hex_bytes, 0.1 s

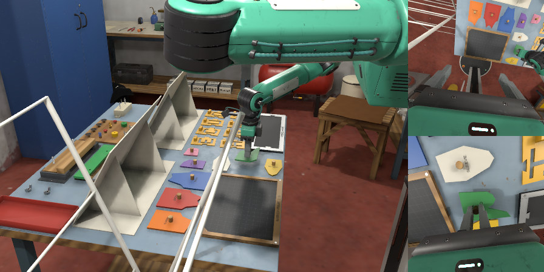R 158 681 1222, 0 100 0, 22 0 98, 13. L 107 262 895, 0 100 0, 21 0 98, 110. Base. Camera 735, 0 45 89, 100 0 0

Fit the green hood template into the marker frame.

8027FE7DA800800800FFF800800800800800800000800800800
